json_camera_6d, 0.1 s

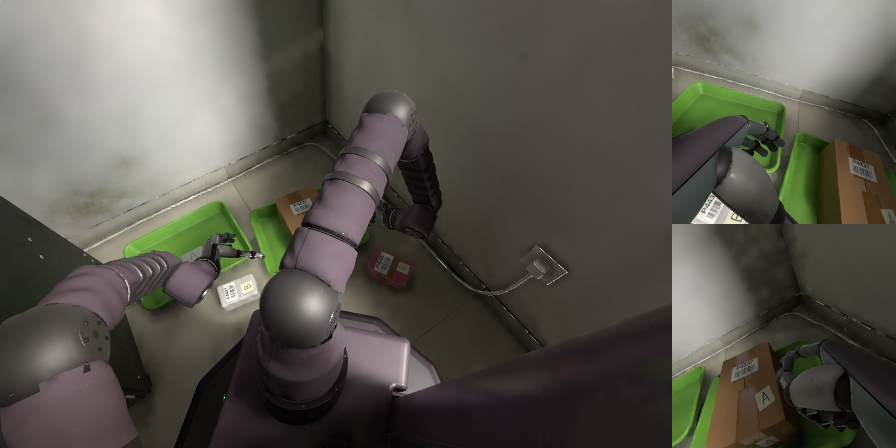R 32 -8 1012, -81 38 44, 2 -74 67, 0, tips 35 89 106, 30 117 140, 6 32 67, -9 29 61, -21 30 56. L -255 63 901, 58 -6 81, 77 34 -53, 114, tips 15 25 137, 21 -109 141, 5 -110 141, -13 -110 136, -28 -111 118. Camera 1034, 0 -52 -86
{"right": {"position": [0.032, -0.008, 1.012], "rotation": [-0.581, -0.556, -0.595, 0.020, -0.740, 0.672], "gripper": 0.000, "thumb": [0.035, 0.089, 0.106], "index": [0.030, 0.117, 0.140], "middle": [0.006, 0.032, 0.067], "ring": [-0.009, 0.029, 0.061], "little": [-0.021, 0.030, 0.056]}, "left": {"position": [-0.255, 0.063, 0.901], "rotation": [0.248, -0.937, -0.245, 0.774, 0.344, -0.532], "gripper": 0.114, "thumb": [0.015, 0.025, 0.137], "index": [0.021, -0.109, 0.141], "middle": [0.005, -0.110, 0.141], "ring": [-0.013, -0.110, 0.136], "little": [-0.028, -0.111, 0.118]}}

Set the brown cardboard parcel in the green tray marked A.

{"right": {"position": [0.020, -0.025, 1.003], "rotation": [-0.474, -0.681, -0.558, 0.051, -0.655, 0.754], "gripper": 0.000, "thumb": [0.034, 0.089, 0.105], "index": [0.029, 0.117, 0.140], "middle": [0.006, 0.032, 0.067], "ring": [-0.009, 0.030, 0.061], "little": [-0.021, 0.030, 0.056]}, "left": {"position": [-0.199, 0.033, 0.919], "rotation": [0.052, -0.953, -0.298, 0.779, 0.225, -0.585], "gripper": 0.114, "thumb": [0.015, 0.025, 0.137], "index": [0.021, -0.109, 0.141], "middle": [0.005, -0.110, 0.141], "ring": [-0.013, -0.111, 0.136], "little": [-0.028, -0.111, 0.118]}}
